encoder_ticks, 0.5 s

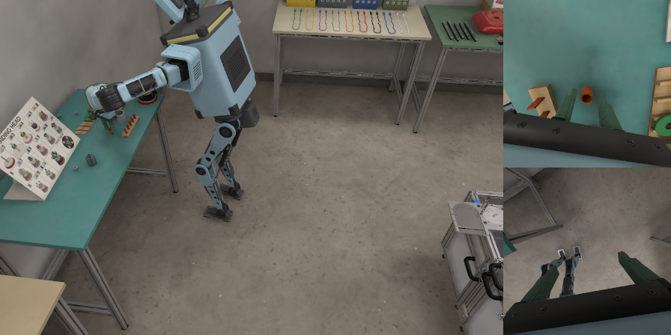R joints -12 117 19 135 98 -64 54, 330 -332 992, -1 1 -100, 0 -100 -1, 110. L joints 109 65 -116 105 -97 66 -58, 433 378 854, 0 1 -100, 98 -17 0, 38. Torso joints 467. Base. Camera -827 1626 2107, 25 -67 -70, -94 -34 -2
1916,3380,2264,3584,3166,1323,2668,110,3286,2785,729,3248,940,2794,1391,38,467,0,0,2048

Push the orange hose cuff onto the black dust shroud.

1916,3380,2264,3584,3166,1323,2668,110,3272,2780,728,3239,933,2780,1392,0,467,0,0,2048
